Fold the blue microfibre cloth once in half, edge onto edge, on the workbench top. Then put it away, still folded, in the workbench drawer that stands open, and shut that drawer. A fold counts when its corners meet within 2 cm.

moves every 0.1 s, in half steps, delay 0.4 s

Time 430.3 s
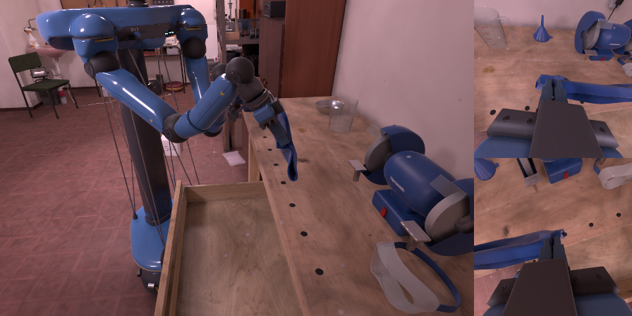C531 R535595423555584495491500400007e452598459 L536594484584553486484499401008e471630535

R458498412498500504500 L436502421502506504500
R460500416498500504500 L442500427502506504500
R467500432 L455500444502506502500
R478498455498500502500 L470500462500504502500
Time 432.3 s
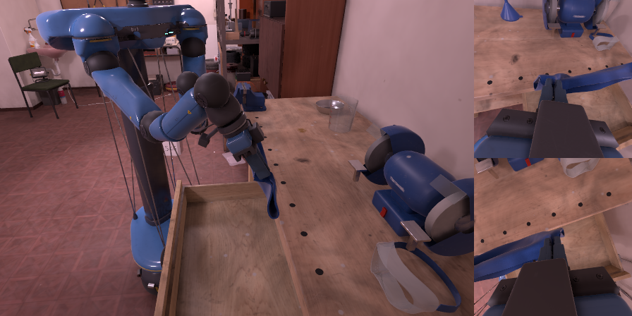C531 R518599388549587497493501400008e441588439 L510598449578559479475499403008e458619518

R498584496498500504500 L502588506505490522500
R498584496498500506500 L500588506505490520500
R496584494 L498586506507488520500
R490584493498502504500 L492586506507488522500
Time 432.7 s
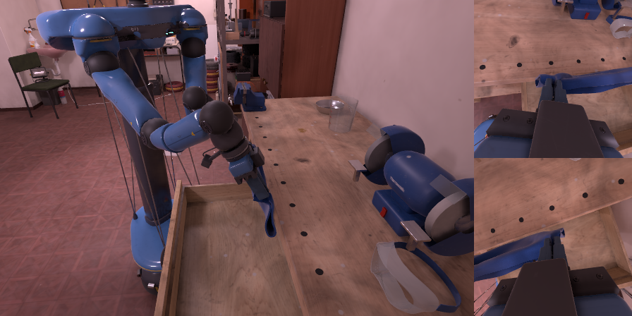C531 R518616388546589498493501400008e440595442 L510615449571569486482498402008e460621521

R480582493498502506500 L484586505505486520500
R474580493498500508500 L476584507503484518500
R468578490498500508500 L470582506501482518500
R462576490498500508500 L466580504501482518500
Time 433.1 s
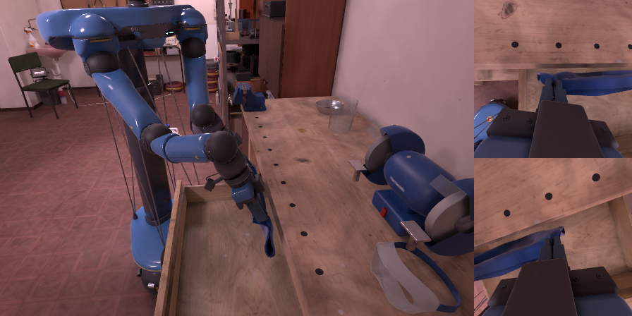C531 R517635388543590498493501400008e438600444 L510634449560580493489499401008e462623524

R460572490498500508500 L462576504501484516500
R460566490498500508500 L462568504503486516500
R462554490498502506500 L462560504503492514500
R464546490496500506500 L464550502501496514500
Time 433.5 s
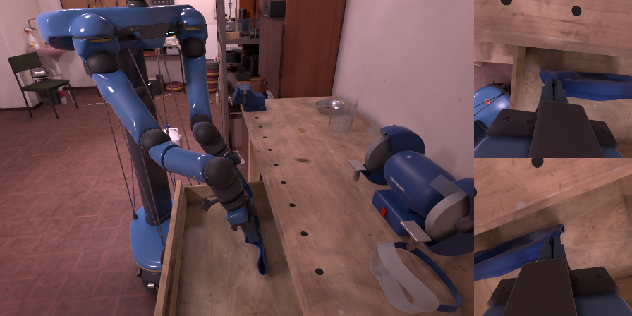C531 R512653387537593499493501400008e435606446 L505652449549587499501499400007e462624525

R463540488496500506500 L462546502501498514500
R461540488498500506500 L462544504501500514500
R460538490498500506500 L462544504501500512500
R460538490498500506500 L462544502501498512500
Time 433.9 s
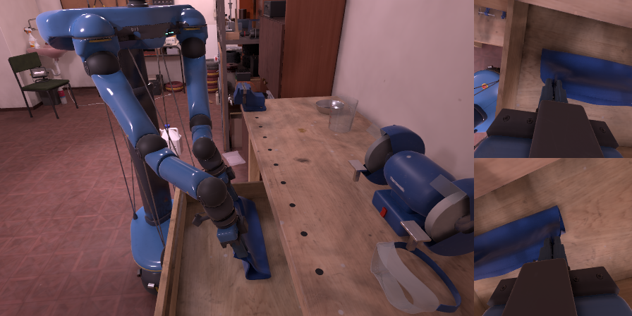C531 R504667387532595499492501400008e431610447 L497666449540592503509499400007e461625525

R467532488498500504500 L466538502501500512500
R473526489498500504505 L472530505501500510505
R482514491 L482518507
R495502490496500502507 L493508510502500502508
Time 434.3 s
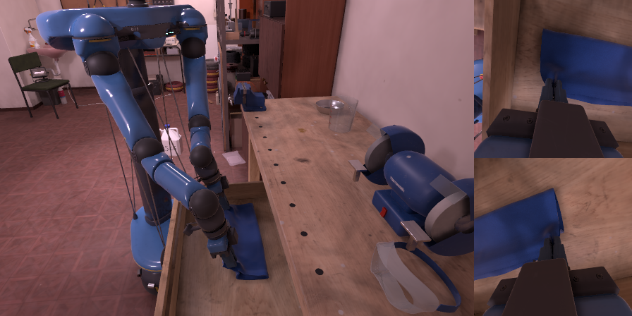C531 R495676386528596499493501400008e428614447 L489675448531595502509499400007e460626526

R501496484 L497502516
R501498484498500500500 L499498516
R501500480 L499500520
R503498476500500500504 L499500522502500500503
